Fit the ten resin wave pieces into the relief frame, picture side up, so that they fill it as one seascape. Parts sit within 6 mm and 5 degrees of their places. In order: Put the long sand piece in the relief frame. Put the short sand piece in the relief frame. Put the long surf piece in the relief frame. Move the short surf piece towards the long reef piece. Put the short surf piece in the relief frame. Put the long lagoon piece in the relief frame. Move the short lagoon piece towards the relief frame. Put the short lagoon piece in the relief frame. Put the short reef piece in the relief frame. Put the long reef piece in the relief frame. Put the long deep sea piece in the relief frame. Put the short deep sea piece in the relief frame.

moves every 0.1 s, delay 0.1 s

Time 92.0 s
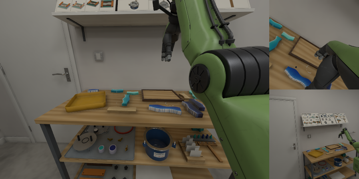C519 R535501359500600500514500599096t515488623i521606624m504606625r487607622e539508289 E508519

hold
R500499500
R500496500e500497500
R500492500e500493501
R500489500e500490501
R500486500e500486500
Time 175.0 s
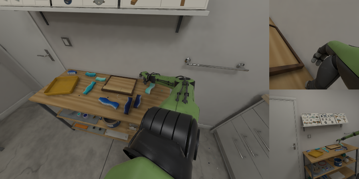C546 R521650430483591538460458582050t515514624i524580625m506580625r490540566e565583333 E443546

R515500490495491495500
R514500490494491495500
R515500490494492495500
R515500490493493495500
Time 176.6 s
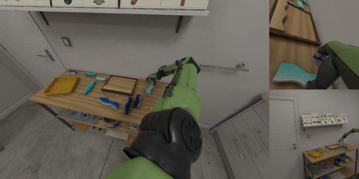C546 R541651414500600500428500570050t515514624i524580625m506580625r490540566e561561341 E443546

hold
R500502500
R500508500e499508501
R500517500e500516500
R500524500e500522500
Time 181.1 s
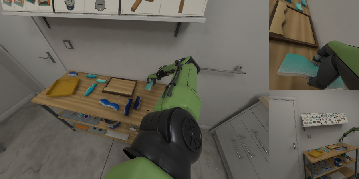C546 R541651414500600500428501570029t514524624i522568625m505570625r490543556e561560341 E443546

R499499500
R498499500502501501500
R497500502503502502500
R495500506505504504500
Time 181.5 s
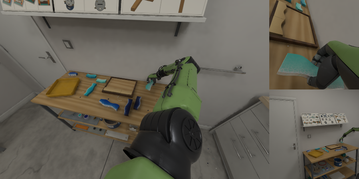C546 R541651414500600500429500570029t514524624i522568625m505570625r490543556e561560341 E443546

R493500510508505505500
R492501511509507506500
R491502511509507506500
R491502510509508506500
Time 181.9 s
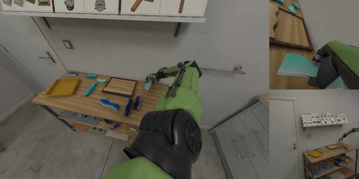C546 R538652417494599510434488574029t514524624i522568625m505570625r490543556e564564338 E443546

R490503510508508506500
R489502510507508506500
R488502510507509505500
R488501510507509505500
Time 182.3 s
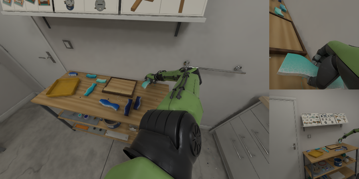C546 R534653422488597522444475579029t514524624i522568625m505570625r490543556e567571335 E443546

R488502509506509505500
R488502509506509504500
R487501508505509504500
R486501508505509504500
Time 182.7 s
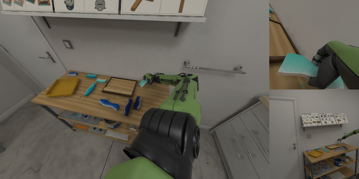C546 R529653427485594532457465583029t514524624i522568625m505570625r490543556e567579333 E443546

R486501509504509504500
R486501508504509503500
R487501507503510503500
R486501507502510503500
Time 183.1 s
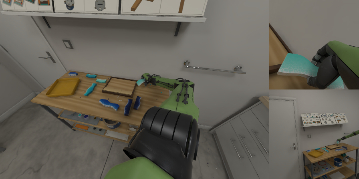C546 R523654430485591539470458586029t514524624i522568625m505570625r490543556e564587331 E443546

R485500507502510503500
R481500507501511503500
R477500508500514504500
R473500507498515504500
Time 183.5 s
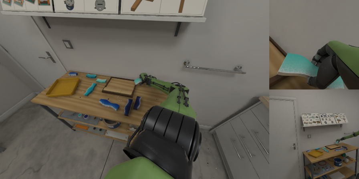C546 R517655433487589543485455588029t514524624i522568625m505570625r490543556e559595331 E443546

R471498506497516504500
R471497504495515503500
R471497503493515502500
R471497500491514502500
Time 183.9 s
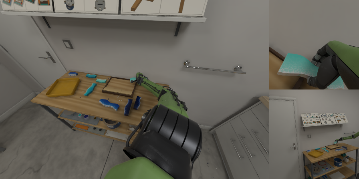C546 R506655436491591541507459591029t514524624i522568625m505570625r490543556e546603332 E443546

R469497497489513502500
R469496494488511501500
R469496491487510501500
R470494488486509501500
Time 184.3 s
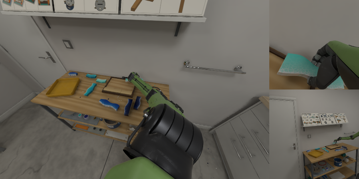C546 R494654435495596528525474593029t514524624i522568625m505570625r490543556e528606334 E443546

R469493485484508500500
R469491482483506500500
R469490479483505500500
R471490478484504500500
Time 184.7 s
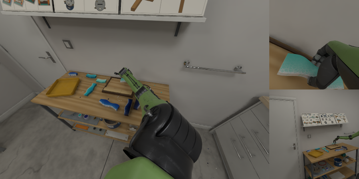C546 R481652429497600507536494593029t514525624i522568625m505570625r490543556e512603337 E443546

R475490479486503500500
R481492483488501499500
R486494487491500499500i500485496m500482493
R492496491494500500500
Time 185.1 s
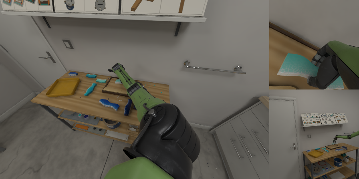C546 R471649420497599487540513591029t513525624i522568625m505570625r490543556e501598339 E443546

hold
R499498499499500500500
R500499500
hold
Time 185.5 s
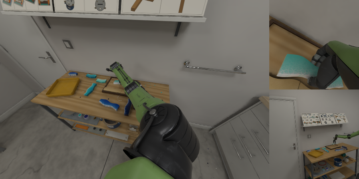C546 R468648418497598482540518590029t513525624i524568625m507570625r490543556e499596339 E443546

R500502499
R501508499e501510500
R501517499e501518500
R501523500t505532488e500523500
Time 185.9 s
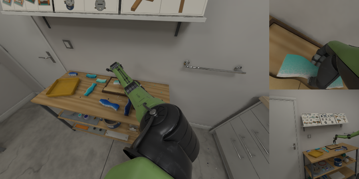C546 R468649418497598482540518590029t513525624i524568625m507570625r490543556e499596339 E443546

R500523501e500522500
R500519500e500522500
R500511499e500516500
R500503499
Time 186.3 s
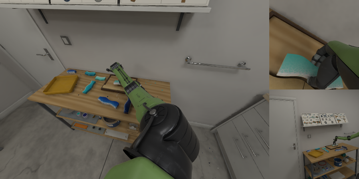C546 R468649418497598482540518590029t514525624i524568625m507570625r490543556e499596339 E443546

hold
hold
hold
hold
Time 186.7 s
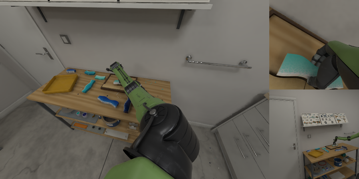C546 R468648418497598482540518590029t514525624i524568625m507570625r490543556e499596339 E443546

R500500500499500500500
R501500500498501500500
R501500501497501500500
R502501501497502501500
R502502501
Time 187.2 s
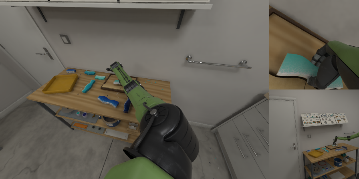C546 R469648418496598479541520589029t514525624i524568625m507570625r490543556e497594340 E443546

R501502500t505532488i498485496m499481492
R501503500
R501503499
R500503500
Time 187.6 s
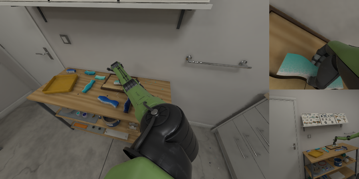C546 R469650418495597478542522588029t515525624i524568625m507570625r490543556e496592341 E443546

R500503500
R500503500
R500503499500501500500
R500503499
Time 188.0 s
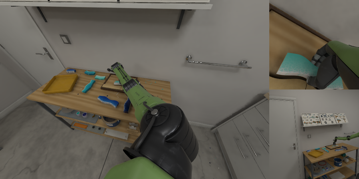C546 R469651418495597478542522588029t515525624i524568625m507570625r490543556e496592341 E443546

R500502499
R500501499
R500501499
R499501499500500500500
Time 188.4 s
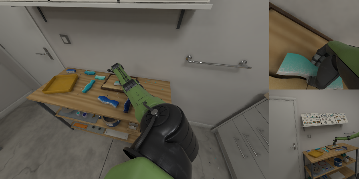C546 R469653418495597478542522588029t515525624i524568625m507569625r490543556e496592340 E443546

hold
R500500500
R501501500
R501501500
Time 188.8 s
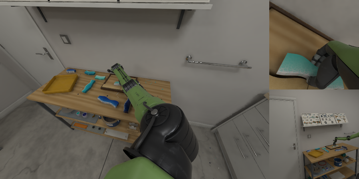C546 R469653418495597478542522588029t516525624i524568625m507569625r490543556e496593340 E443546

R500501500
R500501500
hold
R500499500
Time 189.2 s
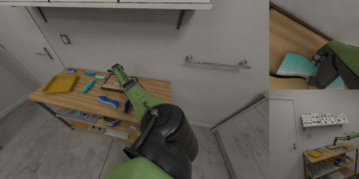C546 R469654418494597478542522588029t516525624i524568625m507569625r490543556e496592341 E443546

hold
hold
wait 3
R500500500t502519495i499491498m499490497
Rt500502500i500499500m500499500
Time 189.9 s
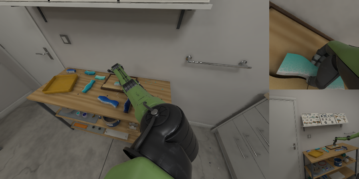C546 R469654418495597478542522588029t516525624i524568625m507569625r490543556e496592340 E443546

Rt500499500i500501500m500501500
Rt500498500i500503500m500503500
R499499499t500498500i500504500m500504500
Rt500496500i500504500m500504500r500499502
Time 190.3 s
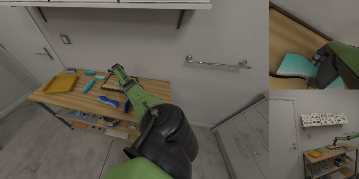C546 R469654418495597478542522588034t516521624i524570625m507571625r490543556e496593340 E443546

Rt500497500m500502500r500499505
Rm499500500r500499505
Rt499500500r500499505
R500500500r500499505
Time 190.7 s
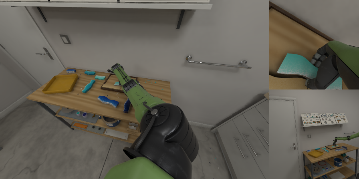C546 R469653418495597478542522588041t516519624i524574626m507575626r490542560e496593340 E443546

Rr500498504
R500500500t500501500
hold
hold
hold
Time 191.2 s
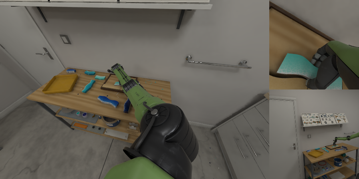C546 R469654418495597478542522588040t515519624i524574626m506574625r490540566e496593340 E443546

R499499498
R499499497501500499500
R499500496
R499500497501500499500
R499500497
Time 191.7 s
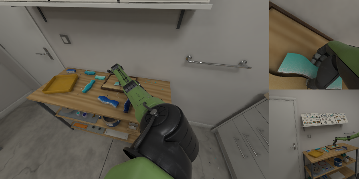C546 R469653417495598479542521588040t515519624i524574626m506574626r490540566e497595340 E443546

R499500497
R499500498501500500500
R500500498
R500500498m500500499
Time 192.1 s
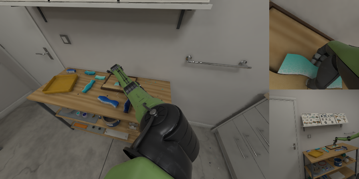C546 R468653416496598480542520588040t515519624i524574626m506575626r490540566e498596339 E443546

R500500498500500500500
hold
R500500498
Rm500498500
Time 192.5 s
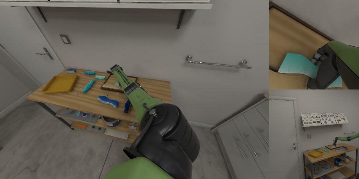C546 R469654416496598480542519588041t515519624i524575626m506576625r490540566e498597338 E443546

R500499499500500500500
R501499501m500497500
R501497503i499499500
R500495502m500497500
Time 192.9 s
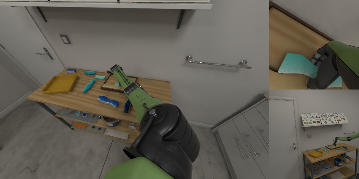C546 R469653416496598480542520588040t515519624i524575626m506575625r490540566e498597338 E443546

R500494501
R500495501m500501500
R500496501i501500500
hold
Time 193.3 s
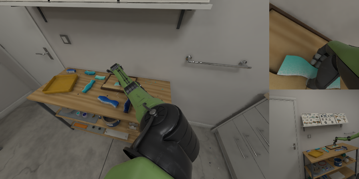C546 R469651417496598480542520588039t515519624i523574626m506574625r490540566e498596339 E443546

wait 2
R500499500
R500494500e500494500
R500485500e500486500
R500476499e500480500
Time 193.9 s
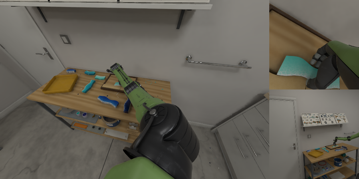C546 R469651417496598480542520588040t515519624i524574626m506574625r490540566e498596339 E443546

R500473499e501478500
R500475499e500478500
R500481500e499478500
R500489500e499482499
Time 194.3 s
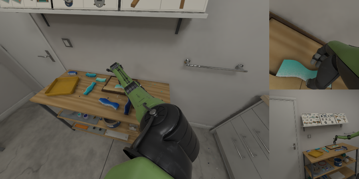C546 R469649417496598480543519588040t515519624i524574626m506574625r490540566e498596339 E443546

hold
hold
hold
hold
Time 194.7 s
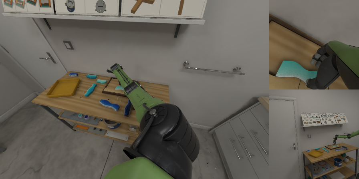C546 R469652417496598480542520588040t515519624i524574626m506574625r490540566e498596339 E443546

hold
B504500502
B514500505
B528500511
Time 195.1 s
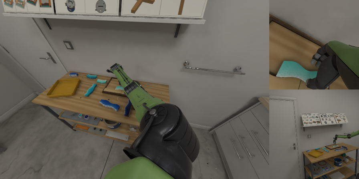C546 R468651417496598480542520588040t515519624i524574626m506574625r490540566e498596339 E443546

B541501516
B553501522
R496501500 B560501524
B565501525
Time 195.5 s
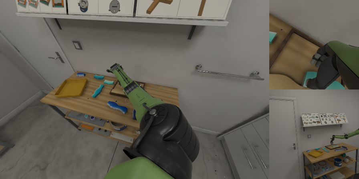C546 R468651417496598480542520588040t515519624i524574626m506574625r490540566e501596337 E443546

B566502526
B564502525
R499500500 B557501522
B548501517
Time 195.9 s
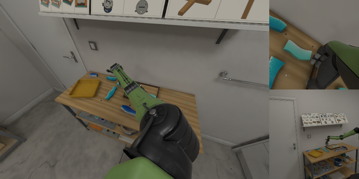C546 R469651416496598480542520588040t515519624i524574626m506574625r490540566e502596337 E443546

R503498499 B536501514
B523500509
hold
hold
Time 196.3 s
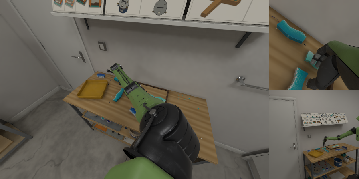C546 R469652416497598480543520588040t515519624i524574626m506574625r490540566e500596338 E443546

hold
hold
hold
hold
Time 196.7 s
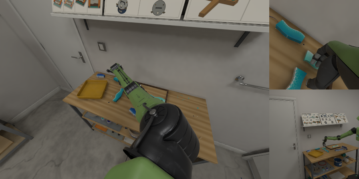C546 R469651417496598480542520588040t515519624i524574626m506574625r490540566e498596339 E443546

hold
hold
hold
R500500500
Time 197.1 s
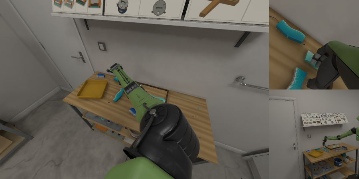C546 R469651417496598480542520588040t515519624i524574626m506574625r490540566e498596339 E443546

Rt500499500i500501500
R502500502t500491500i500509500m500509500
R506500504501500500500i500510500
R511500507502499499500t500493500m500507500
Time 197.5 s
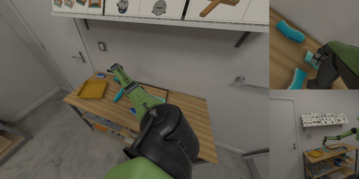C546 R469651417496598480543519588050t515515625i524579626m506580625r490540566e498596339 E443546

R515501510503499498500
R517502512503499499500
R517504512503499499500
R516506511504499499500
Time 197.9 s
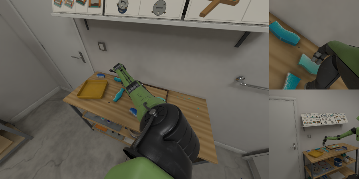C546 R475652421498599484542515590058t515510624i524584626m507584625r490540566e501596340 E443546

R516510509504498499500
R515513508504498499500
R514516508504497499500
R511518507505497500500
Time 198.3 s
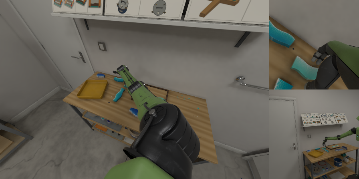C546 R482656425500599489540510591058t515510624i524584626m507584625r490540566e504596341 E443546

R509519505505496500500
R508519504504496500500
R507519503504495500500
R504518503504495501500
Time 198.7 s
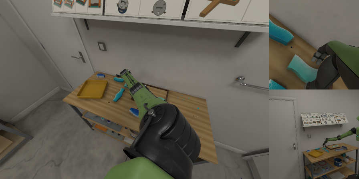C546 R486664428501600495534505594058t515510624i524584626m507584625r490540566e506598340 E443546

R502519501503495501500
R501515501502496501500
R500511500502497501500
R500506500
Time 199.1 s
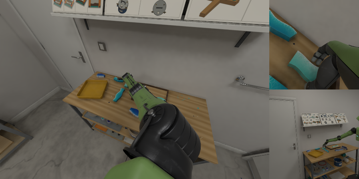C546 R487671429500600499528501596058t515510624i524584626m507584625r490540566e505599339 E443546

hold
hold
Rt500503500i500499500m500499500
Rt500511500i500491500m500491500
Rt500513500i500488500m500488500
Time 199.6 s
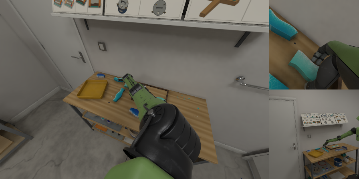C546 R487672429499600500527501596056t515512624i524583626m507583625r490540566e505599339 E443546

Rt500511500i500488500m500488500
Rt500502499i499499499m500499499
Rt502518495i498493498m499494497r500501498
Rt503533490i498487497m499487495r500500497
